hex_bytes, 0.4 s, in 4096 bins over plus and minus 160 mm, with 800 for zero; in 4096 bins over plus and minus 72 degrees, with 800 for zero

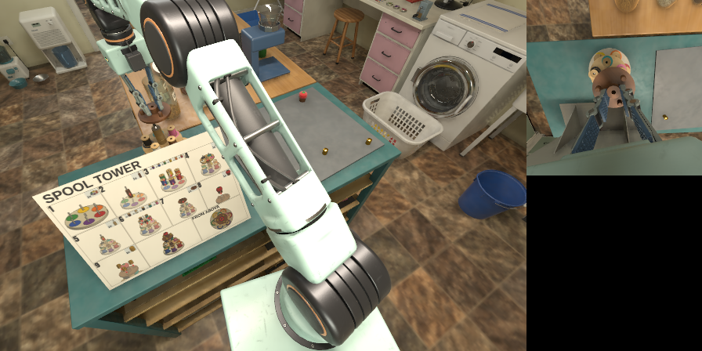R -320 445 568, 1 100 0, 74 -1 68, 25. Base. Head -18 54. Camera 696, 0 81 58, 100 0 0

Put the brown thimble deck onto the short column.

87A7418A080280080AD8C800800800800800
